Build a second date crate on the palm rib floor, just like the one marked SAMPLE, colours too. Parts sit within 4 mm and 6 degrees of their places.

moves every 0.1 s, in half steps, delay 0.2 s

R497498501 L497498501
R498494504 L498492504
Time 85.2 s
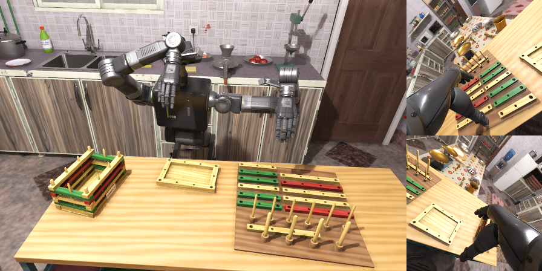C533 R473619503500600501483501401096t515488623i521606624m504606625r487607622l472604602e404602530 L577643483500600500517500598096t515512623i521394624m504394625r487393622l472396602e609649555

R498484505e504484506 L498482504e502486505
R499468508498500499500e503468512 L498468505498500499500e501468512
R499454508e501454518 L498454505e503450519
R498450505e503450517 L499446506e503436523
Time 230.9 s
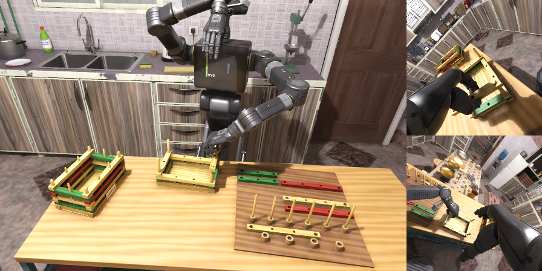C533 R516577525500600501474501403096t515488623i521606624m504606625r487607622l472604602e451558569 L515670478491600502598510480018t515471624i523438626m506438625r490457556l478458551e601617520

L499556502
L498542504
L498526504
L499510502
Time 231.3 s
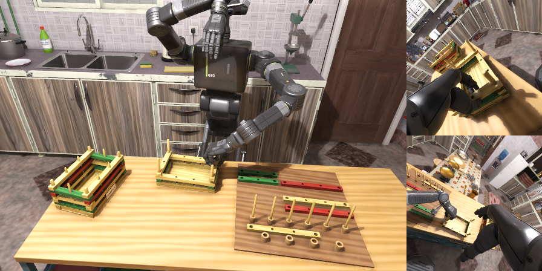C533 R516577525500600501474501403096t515488623i521606624m504606625r487607622l472604602e451558569 L515682478491600503598510480018t515471624i523438626m506438625r490457556l478458551e599622520

L499502502
hold
hold
Lt500495499i500503499m500503499
Lt501500500i500501500m500501500
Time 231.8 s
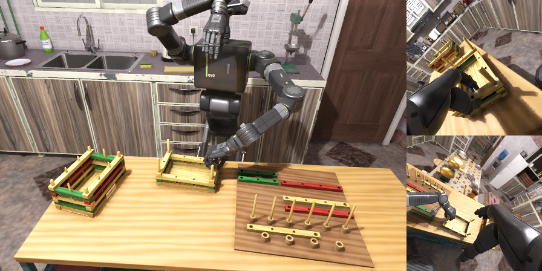C533 R516577525500600501474501403096t515488623i521606624m504606625r487607622l472604602e451558569 L515685478491600502598510480018t515471624i524438626m506438626r490457556l478458551e598624520

Lt500501500i500499500m500499500
Lt500501500i500498500m500498500
Lt500502500i500497500m500497500
Lt500503500i500497500m500497500
Lt500506500i500493500m500493500r500502504l500501503
Lt500504500r500501504
Lr500502507l501502506
Ll501501503
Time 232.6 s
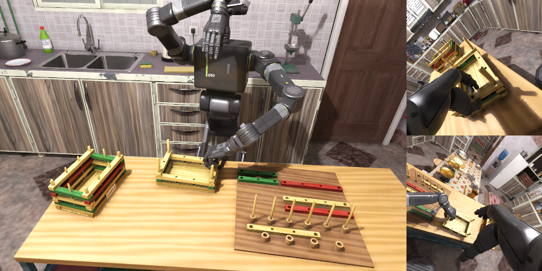C533 R516577525500600501474501403096t515488623i521606624m504606625r487607622l472604602e451558569 L515685478491600502598510480028t515476624i524433626m506433626r490458557l478458551e598624520

L498490504r500500503l500500503
L498476504r500500502l500500502
L504460502500498500500r500500502
L513448499500494500500
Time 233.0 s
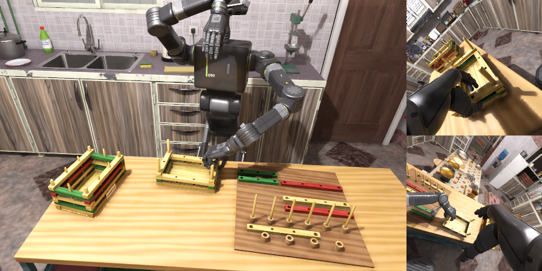C533 R516577525500600501474501403096t515488623i521606624m504606625r487607622l472604602e451558569 L515684478491600503598510480034t515478624i524429626m506429626r490459563l478460557e598624520

L542454494501482498500r500500502l501500501
L577476490501464498500e580472522
L604498487502450496500e600476536
L618508486502444496500l500501501e604480546
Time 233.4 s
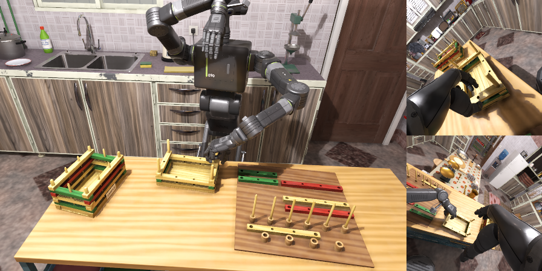C533 R515577525500600501474501403096t515488623i521606624m504606625r487607622l472604602e451558569 L519676478491600502599509486034t515478624i524429626m506429626r490459565l478460558e603620521

L617514488502444496500e596482551
L618514486501444498500e588482554
L617516488503444497500e575486553
L615514487503446497500e563486550
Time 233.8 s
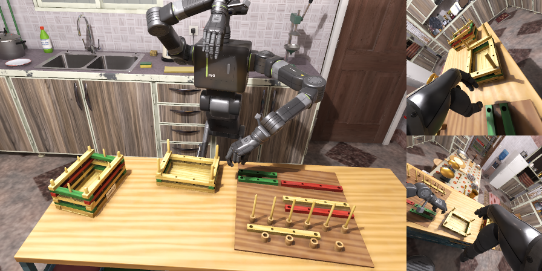C533 R516577525500600501474501403096t515488623i521606624m504606625r487607622l472604602e451558569 L541677474493600500597507522034t515478624i524429626m506429626r490459566l478461560e624615529

L617514484502446496500
L617516484502444496500
L617516484502444496500
L617516484502444496500
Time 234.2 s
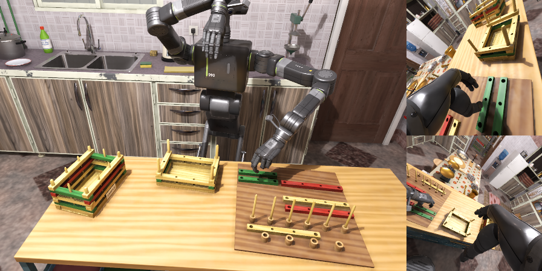C533 R516577525500600501474501403096t515488623i521606624m504606625r487607622l472604602e451558569 L565681471494600499582505558034t515478624i524429626m506429626r490459566l478461560e638612540

L616514486502446496500
L616514486502446496500
L614514485502446495500e522494529
L605512485502448496500e513494519
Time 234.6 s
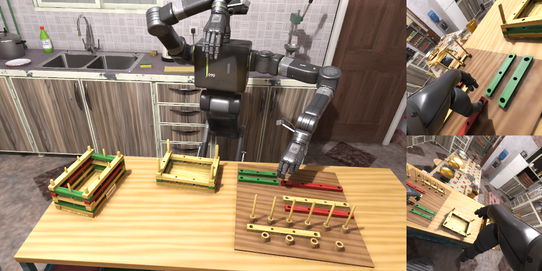C533 R516577525500600501474501403096t515488623i521606624m504606625r487607622l472604602e451558569 L589684467497600499554503584034t515478624i524429626m506429626r490459566l478461560e646612549

L586508488502458496500
L558506493501472498500
L529504498501484498500
hold
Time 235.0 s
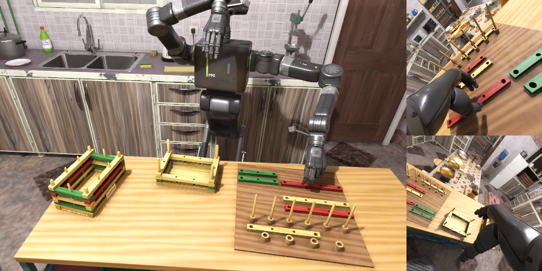C533 R516577525500600501474501403096t515488623i521606624m504606625r487607622l472604602e450558569 L611687464499600500521500598034t515478624i524429626m506429626r490459566l478461560e649611554

hold
hold
hold
hold
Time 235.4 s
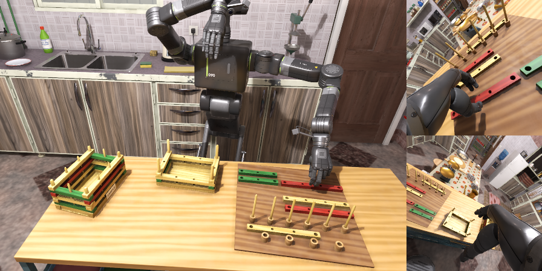C533 R516577525500600501474501403096t515488623i521606624m504606625r487607622l472604602e450558569 L615688463500600500514500599034t515478624i524429626m506429626r490459566l478461560e649612554

L499512502
L500526500
L499532502
L499526502
L497520501
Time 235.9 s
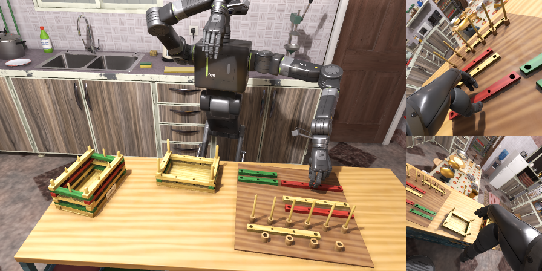C533 R516577525500600501474501403096t515488623i521606624m504606625r487607622l472604602e450558569 L615691463500600500514500599034t515478624i524429626m506429626r490459566l478461560e649612553

L499514502
hold
hold
hold
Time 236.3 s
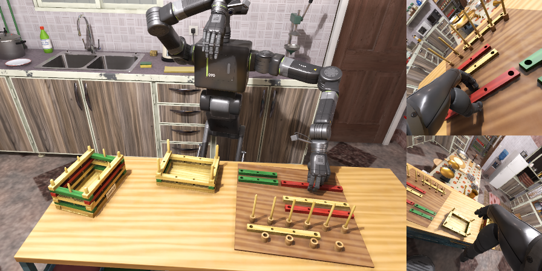C533 R516577525500600501474501403096t515488623i521606624m504606625r487607622l472604602e450558569 L615696463500600500514500599034t515478624i524429626m506429626r490459566l478461560e648614552

Lt500495500i500507499m500506499
hold
Lt500495500i500506500m500506500
Lt500496500i500504500m500504500
Lt500496500i500504500m500504500
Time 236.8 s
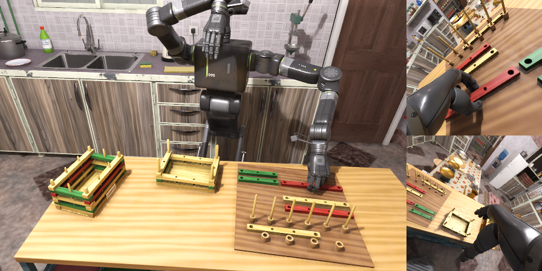C533 R516577525500600501474501403096t515488623i521606624m504606625r487607622l472604602e450558569 L615696463500600500514500599026t515474624i524434625m506433625r490459566l478461560e648614552

Lt500496500i500505500m500505500
Lt500499500i500501500m500501500
Lt501495499i499502499m500501499r500500499l501500499
Lt501490497i499503498m500503498r500500497l501500497
